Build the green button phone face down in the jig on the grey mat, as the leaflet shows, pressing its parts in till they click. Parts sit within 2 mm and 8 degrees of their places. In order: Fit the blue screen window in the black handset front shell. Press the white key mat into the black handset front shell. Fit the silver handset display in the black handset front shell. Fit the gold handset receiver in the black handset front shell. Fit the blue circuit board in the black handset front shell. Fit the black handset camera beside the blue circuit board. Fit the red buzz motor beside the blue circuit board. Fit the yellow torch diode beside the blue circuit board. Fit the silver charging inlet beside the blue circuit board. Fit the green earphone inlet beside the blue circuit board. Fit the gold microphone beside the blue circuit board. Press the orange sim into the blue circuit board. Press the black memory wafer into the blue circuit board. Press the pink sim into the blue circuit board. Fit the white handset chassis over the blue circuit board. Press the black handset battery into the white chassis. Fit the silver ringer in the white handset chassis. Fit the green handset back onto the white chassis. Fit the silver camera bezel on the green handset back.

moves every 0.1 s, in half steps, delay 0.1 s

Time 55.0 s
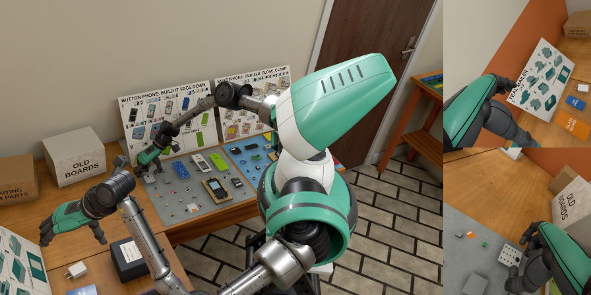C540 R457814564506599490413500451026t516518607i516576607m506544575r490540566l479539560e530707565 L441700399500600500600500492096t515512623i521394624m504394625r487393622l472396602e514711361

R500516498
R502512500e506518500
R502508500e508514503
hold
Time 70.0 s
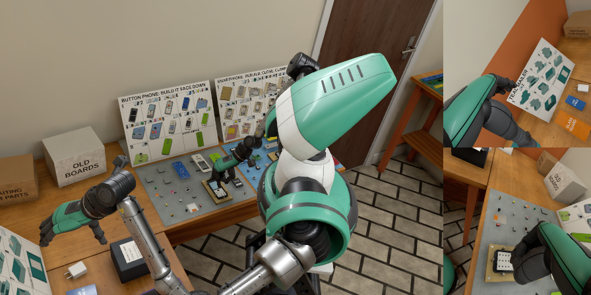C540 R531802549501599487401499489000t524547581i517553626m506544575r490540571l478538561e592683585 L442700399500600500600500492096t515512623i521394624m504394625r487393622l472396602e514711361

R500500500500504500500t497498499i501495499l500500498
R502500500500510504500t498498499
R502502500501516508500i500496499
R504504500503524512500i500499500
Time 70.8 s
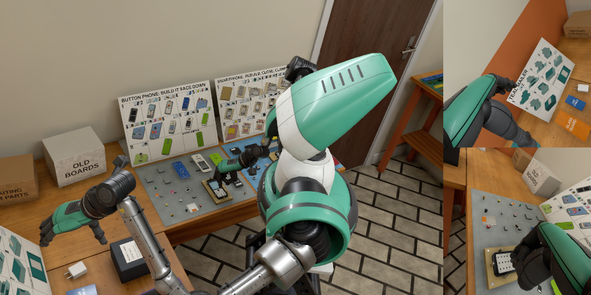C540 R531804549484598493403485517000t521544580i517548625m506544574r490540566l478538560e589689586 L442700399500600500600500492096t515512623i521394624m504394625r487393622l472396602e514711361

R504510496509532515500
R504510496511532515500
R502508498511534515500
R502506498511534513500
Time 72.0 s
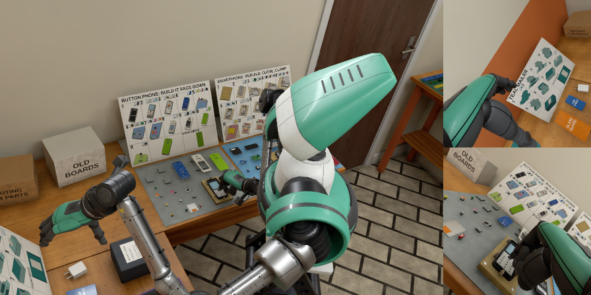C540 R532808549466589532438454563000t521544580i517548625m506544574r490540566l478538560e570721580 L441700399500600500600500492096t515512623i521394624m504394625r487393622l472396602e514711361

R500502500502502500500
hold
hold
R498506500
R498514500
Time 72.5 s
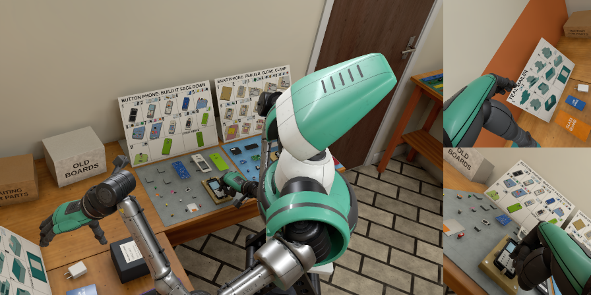C540 R532808549467588533439453564000t521544580i517548625m506544574r490540566l478538560e570722579 L442700399500600500600500492096t515512623i521394624m504394625r487393622l472396602e514711361

R500514500
R502508500
R500504500
hold
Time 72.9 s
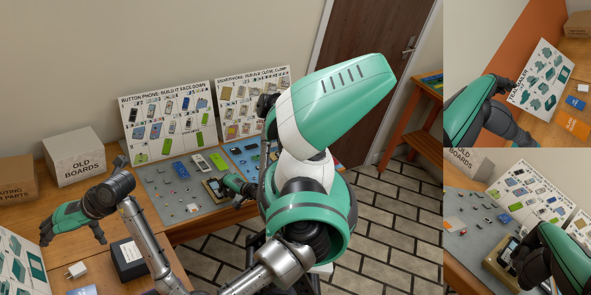C540 R532811549466588533439453564000t521544580i517548625m506544574r490540566l478538560e569723579 L442700399500600500600500492096t515512623i521394624m504394625r487393622l472396602e514711361

R500502502i500499500
Re492498499
R502504502
R502504502500498498500
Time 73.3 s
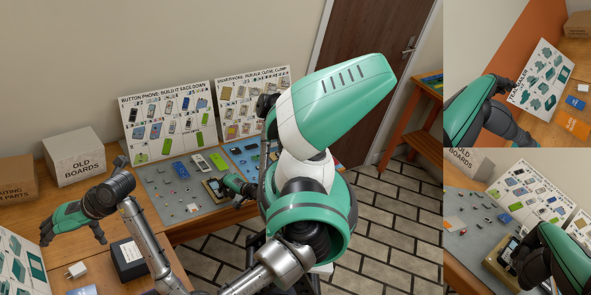C540 R532811549466588533439453564000t521544580i517548625m506544574r490540566l478538560e568723578 L442700399500600500600500492096t515512623i521394624m504394625r487393622l472396602e514711361

R502504502500492498500
R500504504500490500500
R498504502500504500500i500498499
R498504498500518500500
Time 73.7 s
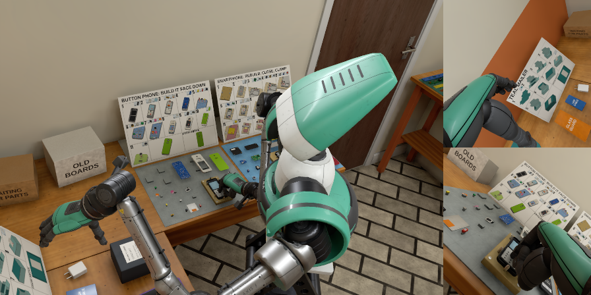C540 R531811549466588532437453562000t521544580i517548625m506544574r490540566l478538560e569722579 L442700399500600500600500492096t515512623i521394624m504394625r487393622l472396602e514711361

R500504496500512498500i500497499
R502504498500496498500i499500500
R502504502500486498500
R502502504500484500500i500497499
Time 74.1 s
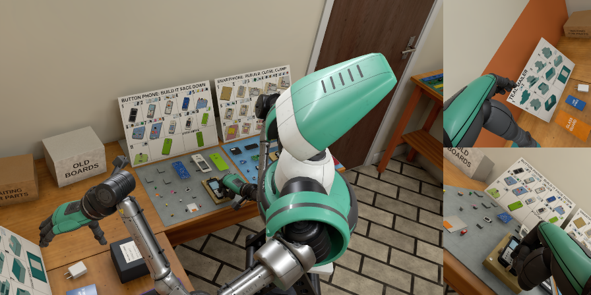C540 R532811549466588533438453563000t521544580i517550625m506544574r490540566l478538560e569723579 L441701399500600500600500492096t515512623i521394624m504394625r487393622l472396602e514711361

R502498504500488500500
R500494504i500496499
R500488502i500497499
R500484502500502500500
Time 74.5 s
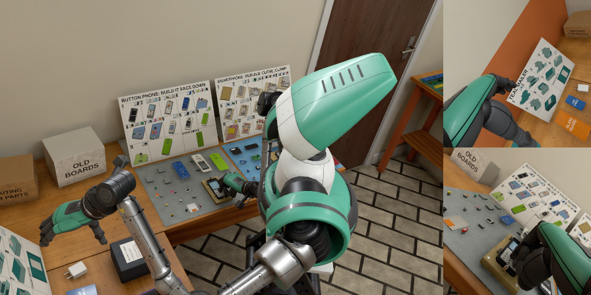C540 R532810549465588531434453559000t521544580i517546624m506544574r490540566l478538560e570721580 L442700399500600500600500492096t515512623i521394624m504394625r487393622l472396602e514711361

R503476514500508500500i500501500
R504472528500512500500i500502501
R502478522
R501492510500504500500i500502501
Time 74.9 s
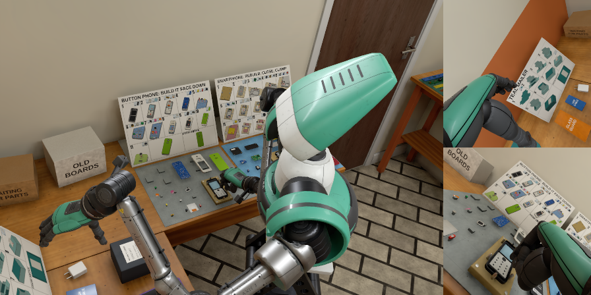C540 R532805553467589533438454563000t521544580i518546624m506544574r490540566l478538560e572716582 L442700399500600500600500492096t515512623i521394624m504394625r487393622l472396602e514711361

hold
hold
R499504492
R497510484
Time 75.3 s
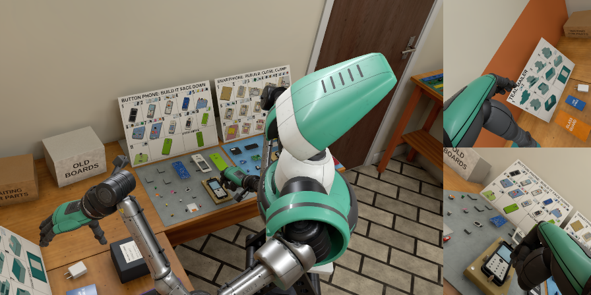C540 R532805553467589533438454563000t521544580i518548625m506544574r490540566l478538560e572717582 L442700399500600500600500492096t515512623i521394624m504394625r487393622l472396602e514711361

R497516480
R497518480
R499520488
R500518496
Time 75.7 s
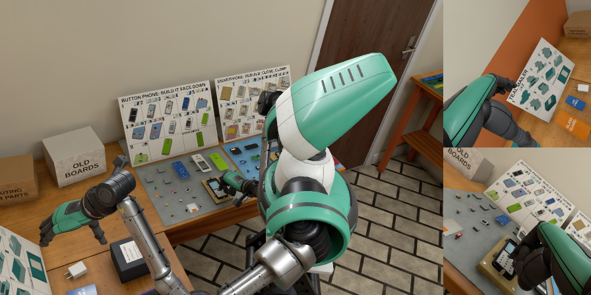C540 R532809549467588533438453563000t521544580i518548625m506544574r490540566l478538560e570722579 L442700399500600500600500492096t515512623i521394624m504394625r487393622l472396602e514711361

R500512500
R500508500
hold
Ri499500500
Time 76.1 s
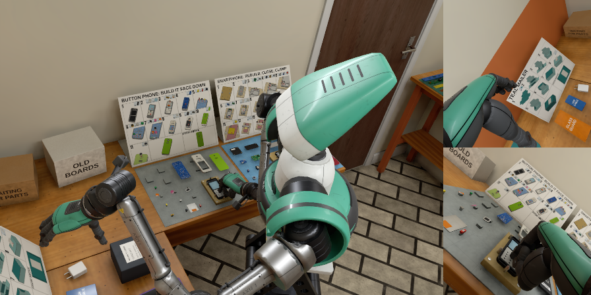C540 R532811549467588533438453563000t521544580i518548625m506544574r490540566l478538560e569723579 L442700399500600500600500492096t515512623i521394624m504394625r487393622l472396602e514711361

R500502500
R500504500
hold
R502504502
R502504504498494500500
R500504504498490500500e498492504
R498504500500504500500
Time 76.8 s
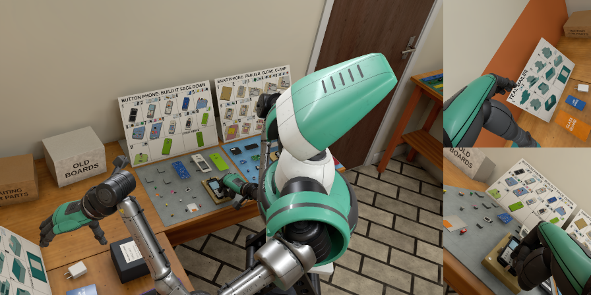C540 R532811549466589532437454562000t521544580i517549625m506544574r490540566l478538560e569722579 L442700399500600500600500492096t515512623i521394624m504394625r487393622l472396602e514711361

R496504498500518500500i500498499
R500502496500512500500
R502502498500494500500
R504502502500484498500i500499500
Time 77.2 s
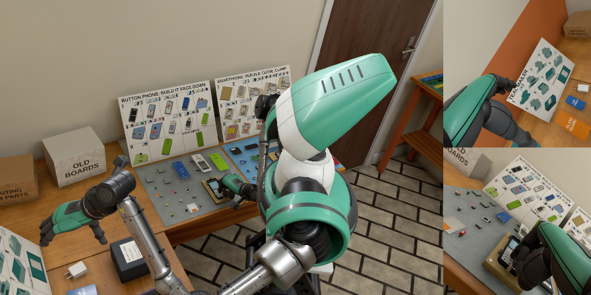C540 R532811549467588534441453566000t521544580i517549625m506544574r490540566l478538560e568724578 L441700399500600500600500492096t515512623i521394624m504394625r487393622l472396602e514711361

R502502504500484498500i499500500
R500498502500490500500i500499500
R500492502i500496499
R500488502
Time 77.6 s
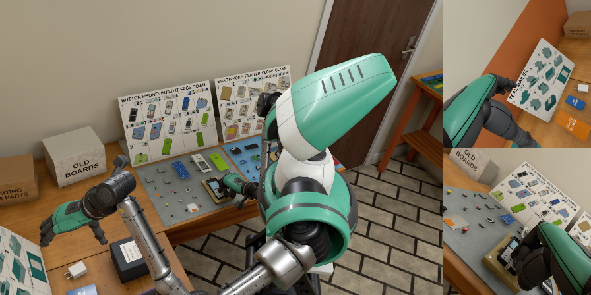C540 R532811549465588531435453560000t521544580i517549625m506544574r490540566l478538560e569721579 L442700399500600500600500492096t515512623i521394624m504394625r487393622l472396602e514711361

R500484502i500499500
R503476514500506500500
R504470528500512500500i500501500
R502478524500510500500
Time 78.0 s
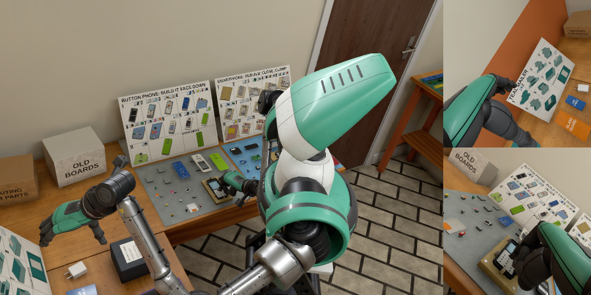C540 R532807551466588532437453562000t521544580i517546624m506544574r490540566l478538560e572717581 L441700399500600500600500492096t515512623i521394624m504394625r487393622l472396602e514711361

hold
hold
hold
R492500495496502498500
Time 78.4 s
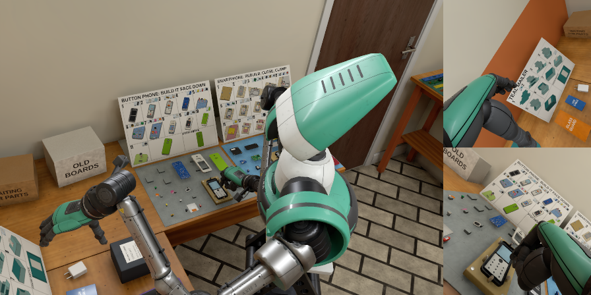C540 R532805553467589533439453564000t521544580i518545624m506544574r490540566l478538560e572716582 L442700399500600500600500492096t515512623i521394624m504394625r487393622l472396602e514711361

R483500491490506497500
R467502482486508495500
R452506472482510493500
R439510461478512492500
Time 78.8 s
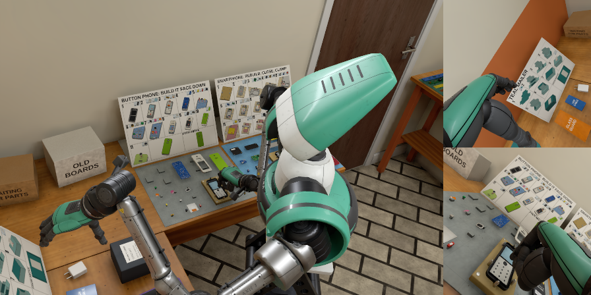C540 R528806550470591527440460569000t521544580i518545624m506544574r490540566l478538560e570717582 L442700399500600500600500492096t515512623i521394624m504394625r487393622l472396602e514711361

R431512457478512492500e459516487
R429512457478512494500e455518483
R429512457478510494500e457518483
R437510461478510494500
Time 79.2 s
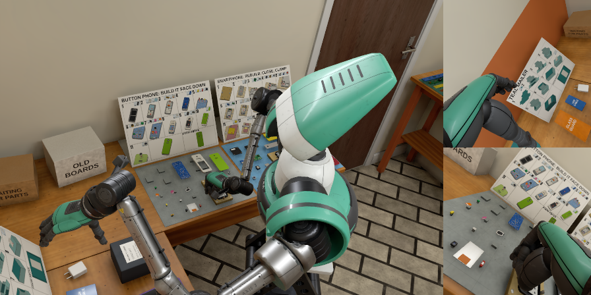C540 R514808541477596515445474579000t521544580i518545624m506544574r490540566l478538560e561720578 L441700399500600500600500492096t515512623i521394624m504394625r487393622l472396602e514711361

R444510468480510495500
R460512477484510497500
R475518486488508497500
R488514493492504499500
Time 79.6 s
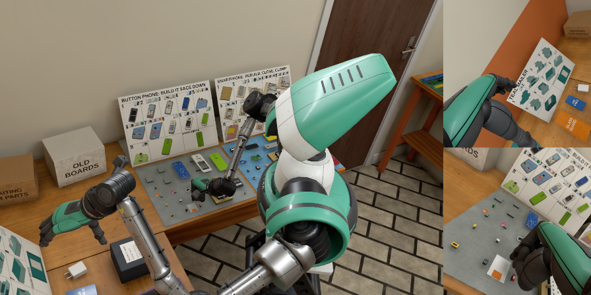C540 R504811535481598504450486586000t521544580i518545624m506544574r490540566l478538560e557723576 L441700399500600500600500492096t515512623i521394624m504394625r487393622l472396602e514711361

hold
hold
hold
R500506504
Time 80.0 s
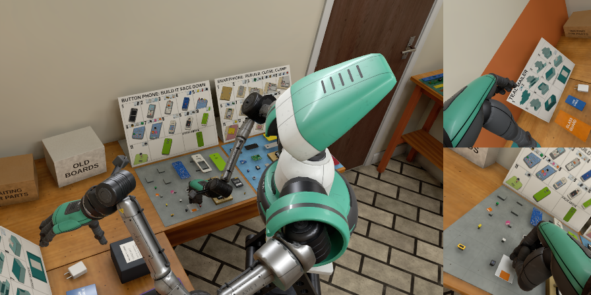C540 R503813534481598502451489586000t521544580i518545624m506544574r490540566l478538560e557723575 L442700399500600500600500492096t515512623i521394624m504394625r487393622l472396602e514711361

R499512508
R500514506
R500512502500498500500
hold
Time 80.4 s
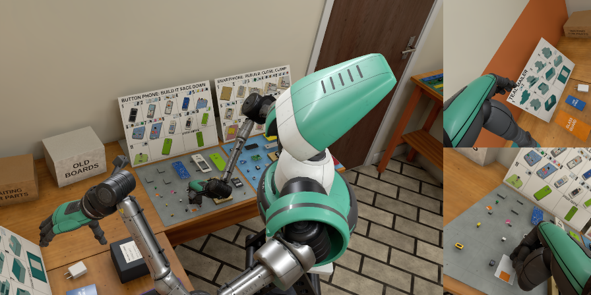C540 R503815535481598502451488586000t521544580i518545623m506544574r490540566l478538560e557724575 L442700399500600500600500492096t515512623i521394624m504394625r487393622l472396602e514711361

R502504498i500502501
R507504488
R512504479i499503501
R516504471i499502501
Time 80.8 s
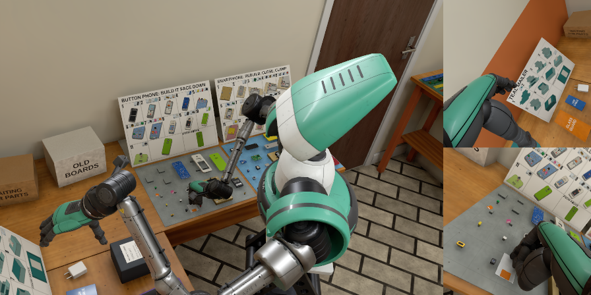C540 R503815533480598503450488586000t521544580i517550625m506544574r490540566l478538560e556725575 L442700399500600500600500492096t515512623i521394624m504394625r487393622l472396602e514711361

R516504471
R512502479i500498499
R507502490i500498499
R502500500i500498499
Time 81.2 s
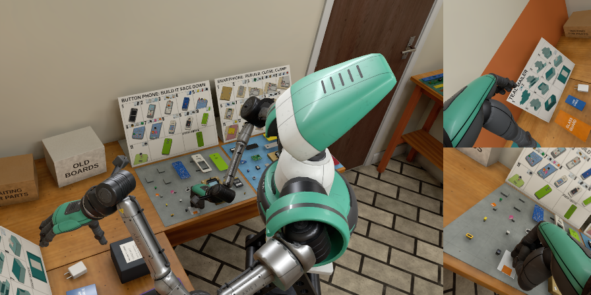C540 R505815530481598502450488586000t521544580i517551625m506544574r490540566l478538560e556727573 L442700399500600500600500492096t515512623i521394624m504394625r487393622l472396602e514711361

R500496502i500498499
R500490504i500496499
R497484508i500496499
R493478516i501496499
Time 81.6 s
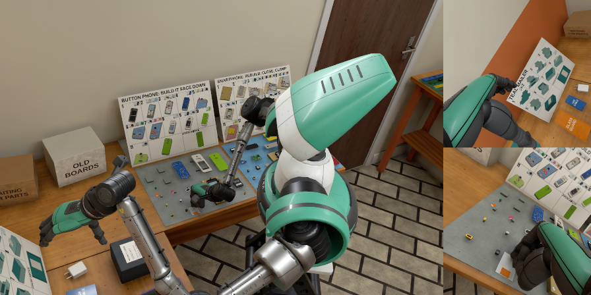C540 R505813531481598502450488586000t521544580i517548625m506544574r490540566l478538560e556725574 L442700399500600500600500492096t515512623i521394624m504394625r487393622l472396602e514711361

R489476519i500499500
R491484515
hold
hold
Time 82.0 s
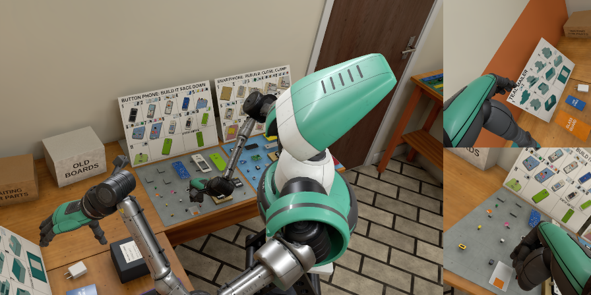C540 R504810533481598502450489586000t521544580i517548624m506544574r490540566l478538560e558723576 L442700399500600500600500492096t515512623i521394624m504394625r487393622l472396602e514711361

hold
R507510490500504500500e489508491
R511518483500506500500
R509516487
R504508494
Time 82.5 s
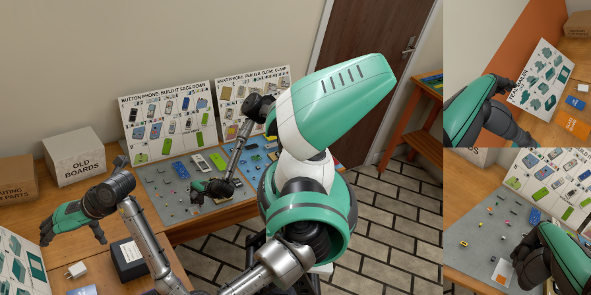C540 R505812531481598503452489587000t521544580i517548624m506544574r490540566l478538560e556725574 L442700399500600500600500492096t515512623i521394624m504394625r487393622l472396602e514711361

hold
hold
R500504504
R500512506500502498500
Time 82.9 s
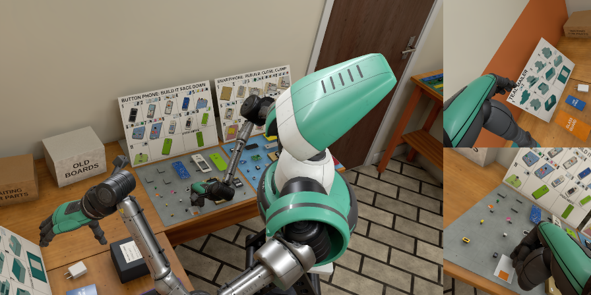C540 R505813531481598503452489587000t521544580i517548624m506544574r490540566l478538560e556725574 L442700399500600500600500492096t515512623i521394624m504394625r487393622l472396602e514711361

R500514506
R500512502
hold
R502504496i500501500
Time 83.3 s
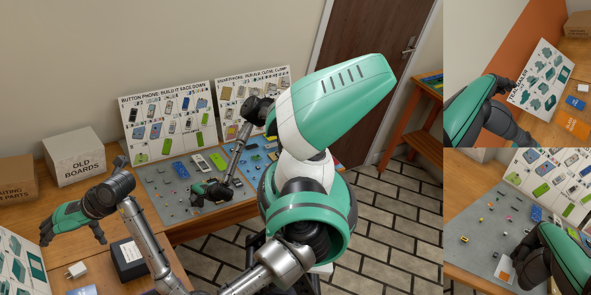C540 R505815532482598503453489588000t521544580i517547624m506544574r490540566l478538560e556726574 L442700399500600500600500492096t515512623i521394624m504394625r487393622l472396602e514711361

R509504485
R514502475
R512500479i500502501
R505498492
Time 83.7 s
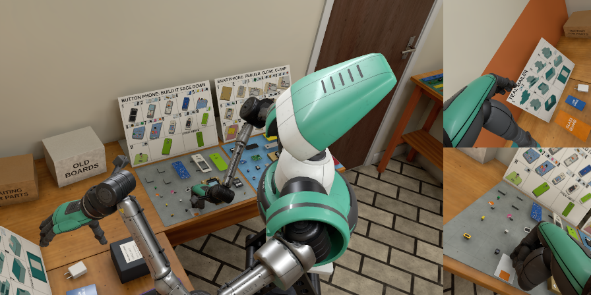C540 R507815529482598503453489588000t521544580i518547624m506544574r490540566l478538560e555728572 L441700399500600500600500492096t515512623i521394624m504394625r487393622l472396602e514711361

R500496500
R498494504i499501500
R498488504
R497484508
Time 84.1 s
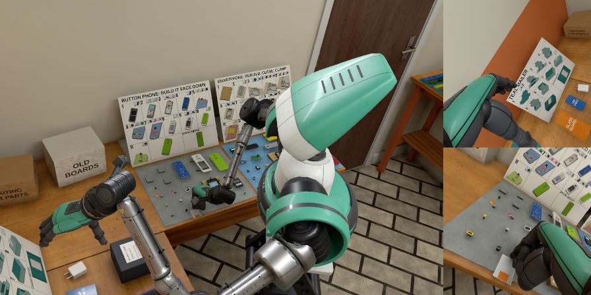C540 R507814529482598503453489588000t521544580i517547624m506544574r490540566l478538560e555727573 L442700399500600500600500492096t515512623i521394624m504394625r487393622l472396602e514711361

R493478514i500502501
R491478519i500502501
R493484516
hold
